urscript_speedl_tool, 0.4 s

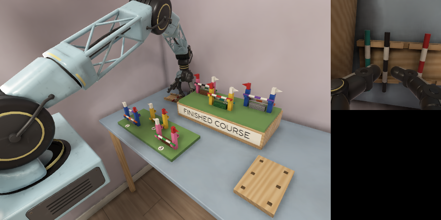R 82 488 1035, 0 100 0, -78 0 62, 15, tips 0 -21 176, 30 124 157, 0 18 178, -30 124 157. Base. Camera 544, -6 50 87, 99 12 0

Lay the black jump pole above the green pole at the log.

speedl(in_tool([-0.002, 0.003, 0.044, 0.00, 0.00, 0.00]), a=5)
rq_move(230)
set_thumb([0.000, 0.000, 0.000])
set_index([0.000, 0.000, 0.000])
set_middle([0.000, 0.000, 0.000])
set_ring([0.000, 0.000, 0.000])
set_base([0.000, 0.000, 0.000])
